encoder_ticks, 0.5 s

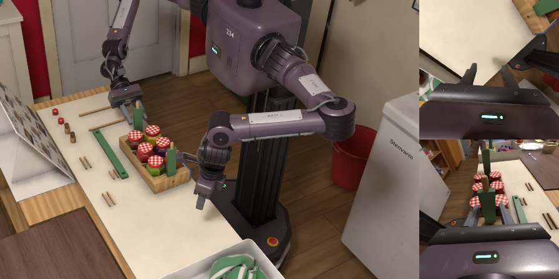R joints 85 70 -122 113 -12 36 -132, 392 -104 123, 0 91 -41, 100 0 0, 44. L joints 121 79 -129 116 -74 10 -104, 393 330 139, 0 -18 -98, -76 -63 11, 55. Torso joints 691. Base. Camera 1030 1237 1280, -44 -63 -64, -85 53 7
3011,2849,664,3332,1914,2458,541,44,3425,2942,582,3368,1210,2158,868,55,691,0,0,2048

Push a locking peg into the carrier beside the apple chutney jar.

3093,2891,672,3342,1786,2442,498,32,3424,2941,581,3367,1211,2159,868,55,691,0,0,2048
